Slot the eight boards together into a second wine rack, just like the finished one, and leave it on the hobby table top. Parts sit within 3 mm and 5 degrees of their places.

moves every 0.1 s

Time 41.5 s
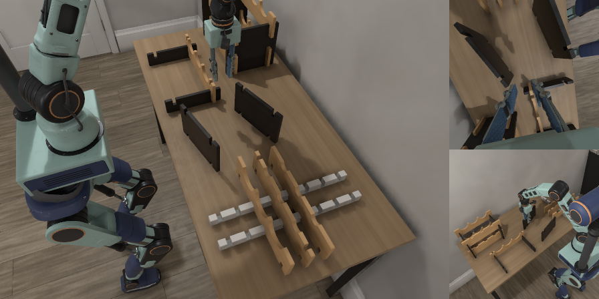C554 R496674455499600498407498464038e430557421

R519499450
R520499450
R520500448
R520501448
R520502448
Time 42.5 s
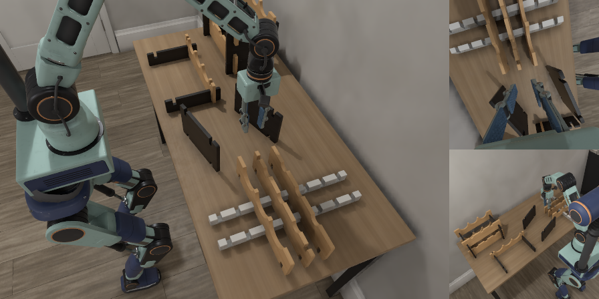C554 R520676400498600498407498463038e444558402

R521504449
R520504449500501499500
R520506450
R521508451
R522511452
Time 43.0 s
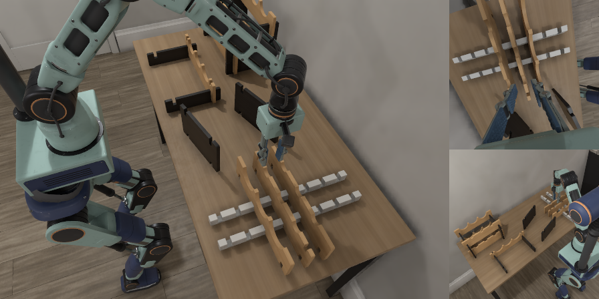C554 R531679376498600498407498464038e456565392

R521514455
R517516460
R512518469
R508517480
R504515490
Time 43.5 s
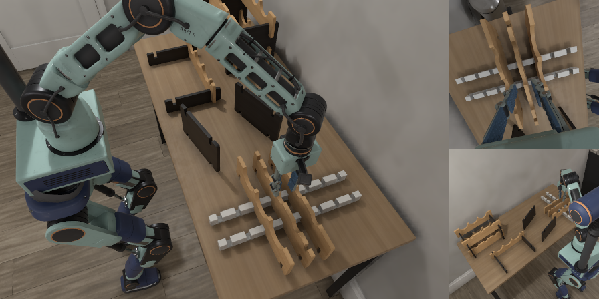C554 R540688356498600498407498464038e466575383

R502509496
R500504499
hold
hold
hold
R499507500
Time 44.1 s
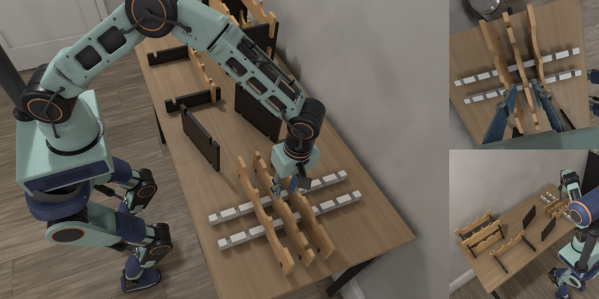C554 R540690356499600498407498464038e467576382

R498516500
R498525500
R499529499
R499527499
R499523500
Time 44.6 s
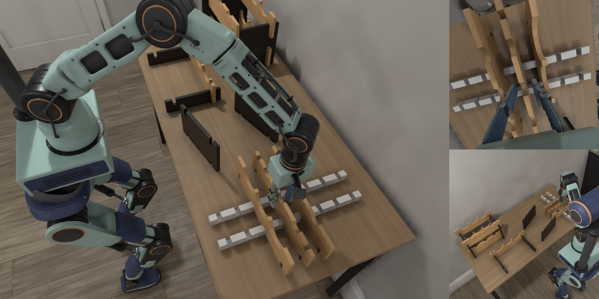C554 R539702356499600498407498464038e471582382

R500516501
R500512500
R500505500
hold
hold
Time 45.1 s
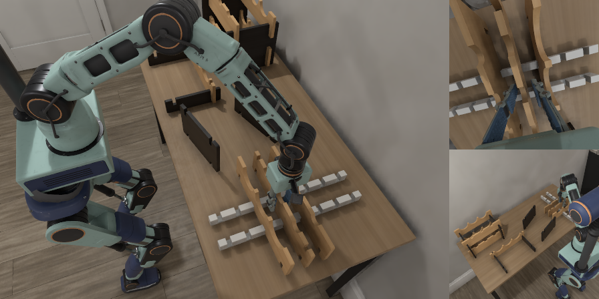C554 R539707356499600498407498464038e472584381

hold
R500501500501500500462
hold
hold
hold
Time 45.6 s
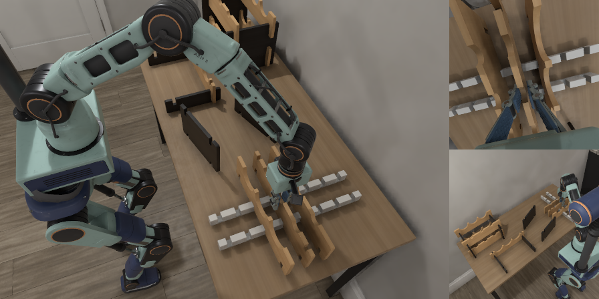C554 R539707356499600499407499464012e472584381

hold
hold
R500498500
R500491500
R500482500
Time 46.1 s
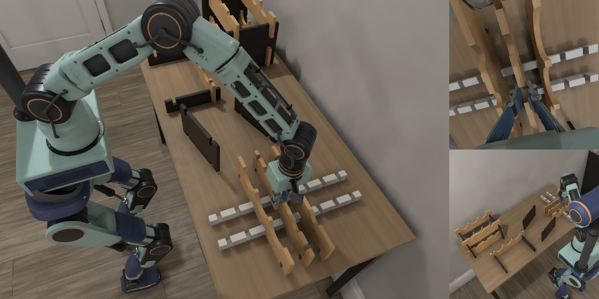C554 R539705356499600499407499464011e472584381

R500471500
R498463502
R492456509499500501500
R486455519
R479462529
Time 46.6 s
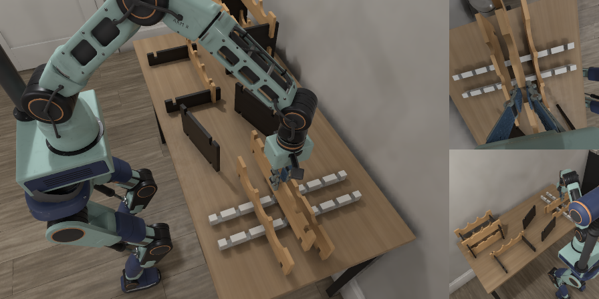C554 R536687360499600498407499464011e463572385

R474471536
R471477541
R471481544
R471483544
R470484545
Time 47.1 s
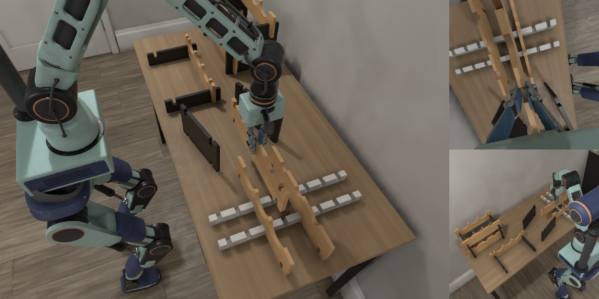C554 R518674384499600498407498464011e446557394

R470486545
R471487544
R471487544
R471486545
R470486546
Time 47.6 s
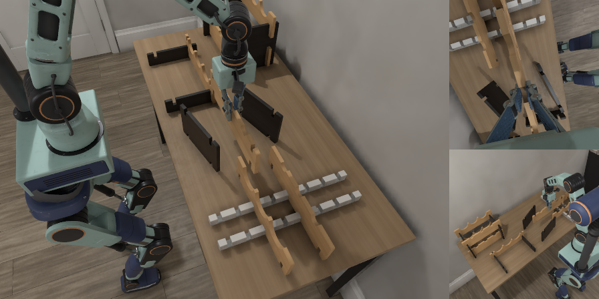C554 R502667408499600498407498464011e429549399

R469486545
R469488545
R469489543
R469489543
R468489544
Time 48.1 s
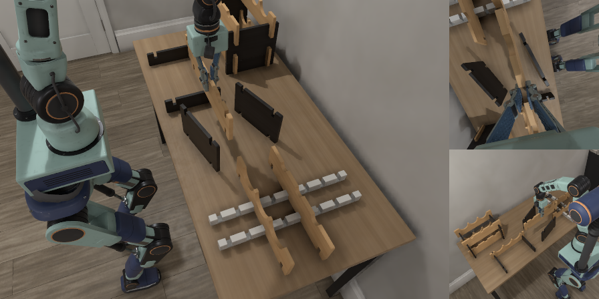C554 R486661429499600498407498464011e416545399

R467490546
R467492546
R467493546
R468493546501499500500
R468496545
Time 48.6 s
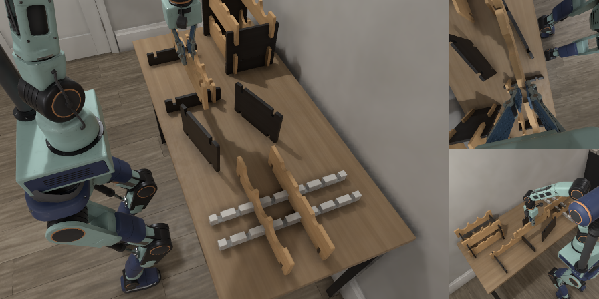C554 R466657456499600498407499464011e410544401

R467500545
R467503545
R467505545
R468509545
R469514544
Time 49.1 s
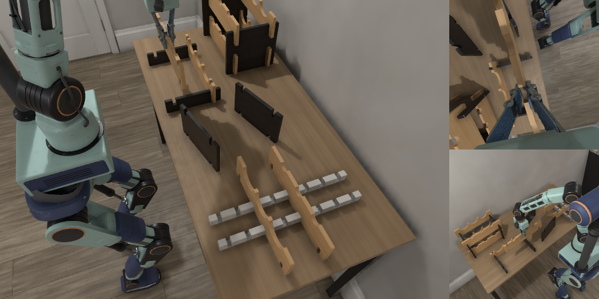C554 R448660480499600498407498464011e409547411

R471522540
R474529535
R480536529
R485540522
R491538513
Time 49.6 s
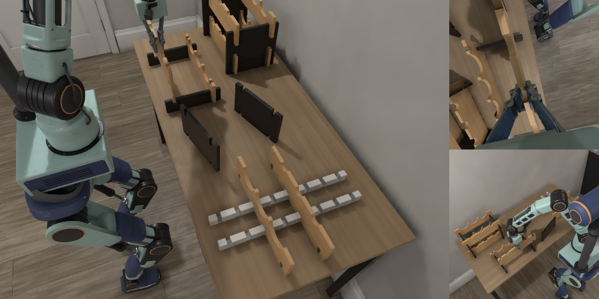C554 R436679496499600498407498464011e410555429

R496532507
R500523502
R501516501
R501507500
hold
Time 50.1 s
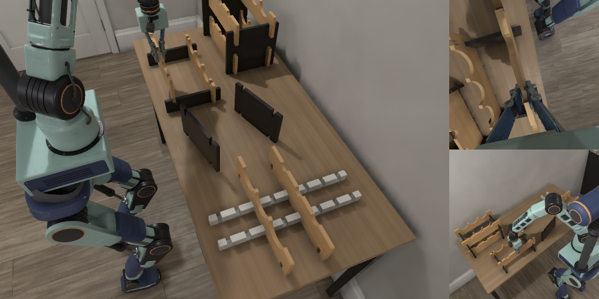C554 R435688497499600498407498464011e412560435

hold
hold
R501508500500500501500
R502516501
R502520502500500501500
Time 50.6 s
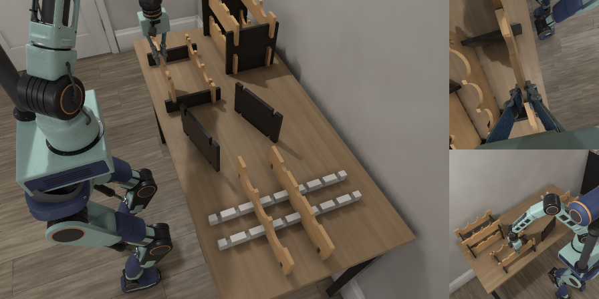C554 R436693498498600498407497464011e413561437

R501519501
R501517500
R501513500e507507506
R500505500500500500500
hold
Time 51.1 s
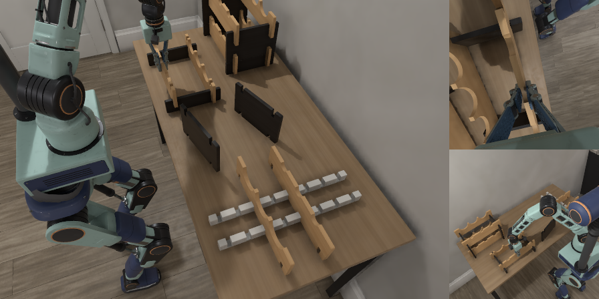C554 R436700498497600498407497463011e416565441

hold
hold
R500502500
R500504500
R501507500
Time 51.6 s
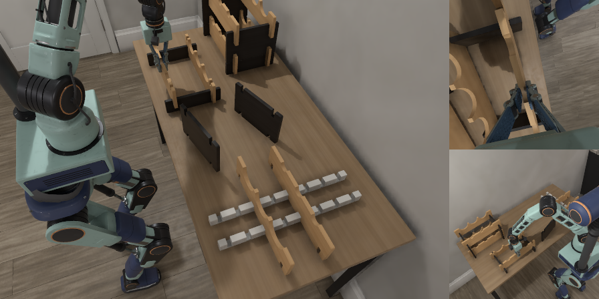C554 R436701498497600498407497463011e416566442

R501510500
R501512500
R501512501
R501510501
R501507500
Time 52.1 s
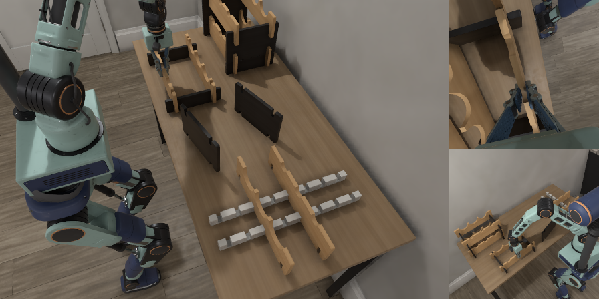C554 R436707498497600498407497464011e418569445

hold
R500502500
hold
hold
R500500500
hold
hold
hold
R500499500
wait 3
R500500500500500500527
hold
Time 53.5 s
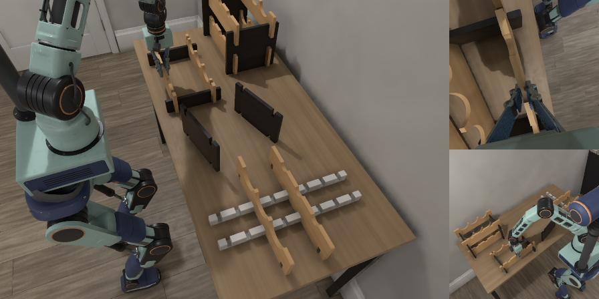C554 R436707498497600498407497464012e417569445

hold
hold
hold
hold
R500499500
R500492500
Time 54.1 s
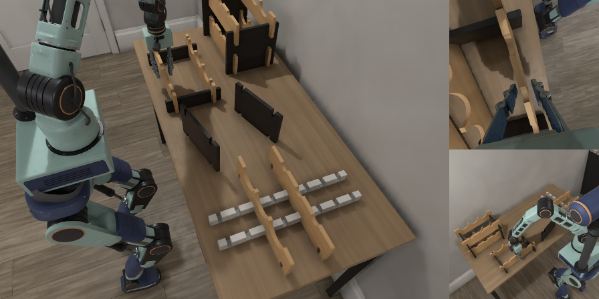C554 R436707498497600498407497464038e417569445

R499483499
R499469500
R501459498
R507456488
R512462474499499500500
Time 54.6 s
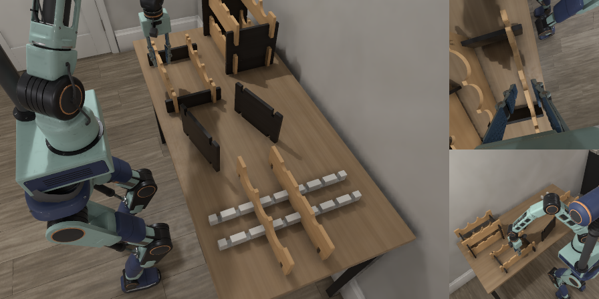C554 R437690496498600499407497463038e414560435

R517471463499498500500
R520480457500496500500
R523486453500495500500
R523488452499496500500
R524490450499496500500
